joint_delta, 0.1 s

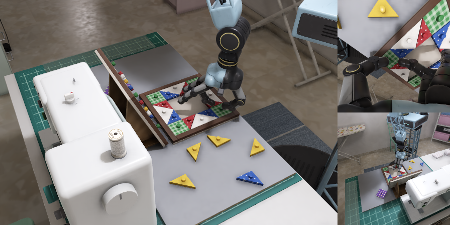R joints -27 61 10 139 23 -26 -5, 352 217 69, 7 2 -100, 96 27 8, 21, tips 0 -24 158, 30 120 160, 0 21 161, -30 121 160. Torso joints 671. Camera 7 1019 863, 41 -60 -69, -84 -55 -2

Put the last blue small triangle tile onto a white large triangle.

R438505532511561476538501t500499500i500504497m500500500r500503498
